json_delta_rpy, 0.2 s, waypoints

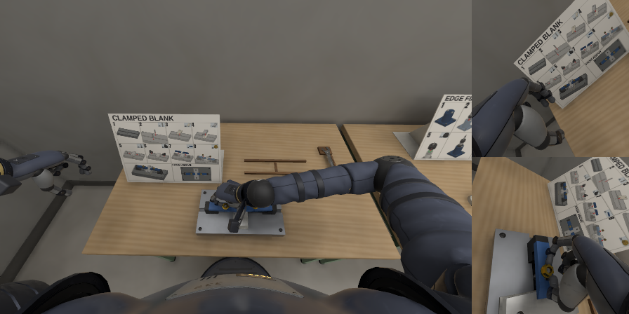R 351 32 80, -1 2 -100, 55 83 1, 3, tips 8 34 107, 27 60 108, 7 44 71, -10 41 64, -22 40 58. L 351 429 272, 0 0 -100, -98 18 0, 49, tips 15 -15 124, 24 -78 125, 6 -79 125, -10 -40 66, -21 -39 60. Base. Camera 124 -1 680, 59 -1 -80, -1 -100 0

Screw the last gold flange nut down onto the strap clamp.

{"right": {"position": {"x": -0.3, "y": -0.1, "z": -0.6}, "grip": 0.00, "thumb": {"thumb_x": 7.5, "thumb_y": 2.0, "thumb_z": -2.0}, "index": {"index_x": -4.7, "index_y": -3.4, "index_z": -3.1}, "middle": {"middle_x": 0.0, "middle_y": 0.0, "middle_z": -0.7}, "ring": {"ring_x": 0.0, "ring_y": 0.0, "ring_z": -0.7}, "little": {"little_x": 0.2, "little_y": 0.0, "little_z": 0.1}}, "left": {"position": {"x": -0.1, "y": 0.1, "z": 0.0}, "rotation": {"roll": -0.1, "pitch": 0.1, "yaw": -0.1}, "thumb": {"thumb_x": 0.1, "thumb_y": -0.1, "thumb_z": 0.0}, "index": {"index_x": -0.1, "index_y": 0.0, "index_z": -0.1}, "middle": {"middle_x": -0.1, "middle_y": 0.2, "middle_z": 0.0}, "ring": {"ring_x": 0.0, "ring_y": -0.1, "ring_z": -0.5}, "little": {"little_x": 0.2, "little_y": 0.2, "little_z": 0.2}}}
